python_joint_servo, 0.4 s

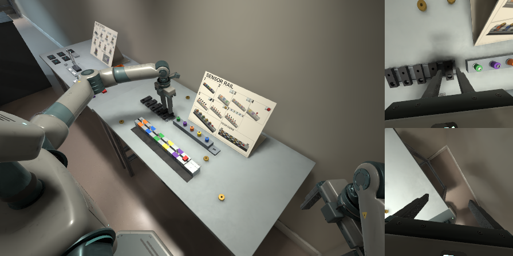R joints 105 71 -82 100 -81 111 -108, 525 -499 244, 0 0 -100, -65 -76 0, 128. L joints 87 46 -85 80 87 -92 34, 691 363 64, 0 0 -100, 0 -100 0, 44. Torso joints 655. Base. Camera 174 -387 814, 48 51 -71, 71 -70 -1
right.servo_j([1.833, 1.231, -1.429, 1.742, -1.412, 1.934, -1.885])
right.gripper.move(0.128)
left.servo_j([1.512, 0.804, -1.483, 1.403, 1.522, -1.604, 0.594])
left.gripper.move(0.044)
torso.move(0.655)
base.move(0.000, 0.000, 0.000)

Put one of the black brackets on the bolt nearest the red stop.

left.servo_j([1.456, 0.802, -1.489, 1.399, 1.491, -1.553, 0.593])
